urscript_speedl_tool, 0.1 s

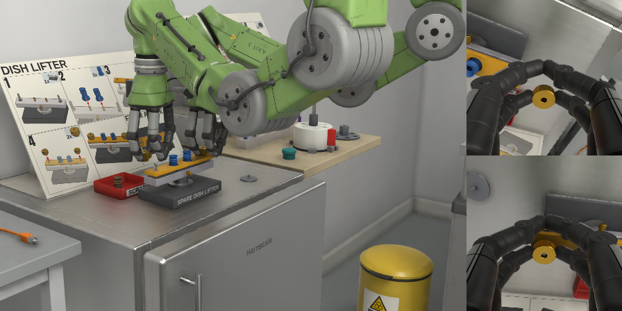R -48 333 1256, 1 100 0, -49 0 -87, 0, tips 18 -4 146, 18 7 146, -18 18 146, -18 -18 146. L -148 300 1102, 0 100 -1, -30 -1 -95, 0, tips 18 4 145, 18 -6 146, -18 -17 146, -18 17 146. Base. Camera 422, 0 27 96, 100 -1 0

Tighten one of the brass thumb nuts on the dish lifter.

speedl(in_tool([0.000, 0.000, 0.000, 0.00, 0.00, 0.00]), a=5) # right
rq_move(254) # right
set_thumb([0.000, 0.000, 0.000]) # right
set_index([0.000, 0.000, 0.000]) # right
set_middle([0.000, 0.000, 0.000]) # right
set_ring([0.000, 0.000, 0.000]) # right
speedl(in_tool([0.003, -0.113, 0.001, 0.00, 0.00, 0.00]), a=5) # left
rq_move(255) # left
set_thumb([0.000, 0.000, 0.000]) # left
set_index([0.000, 0.000, 0.000]) # left
set_middle([0.000, 0.000, 0.000]) # left
set_ring([0.000, 0.000, 0.000]) # left
set_base([0.000, 0.000, 0.00])
